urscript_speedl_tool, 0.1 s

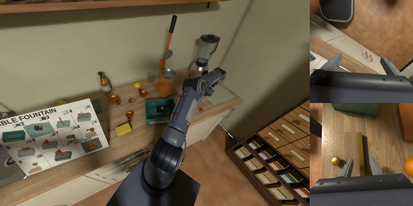R 322 592 574, -46 87 -21, -41 0 91, 46. L -574 425 -154, 0 100 0, -59 0 -81, 110. Base. Head -54 48. Camera 639, 0 74 67, 100 0 0

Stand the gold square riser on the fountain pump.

speedl(in_tool([-0.003, 0.003, 0.022, 0.00, 0.00, 0.00]), a=5) # right
rq_move(149) # right
speedl(in_tool([0.000, 0.000, 0.000, 0.00, 0.00, 0.00]), a=5) # left
rq_move(0) # left
set_base([0.000, 0.000, 0.00])
set_head([0.00, 0.00])
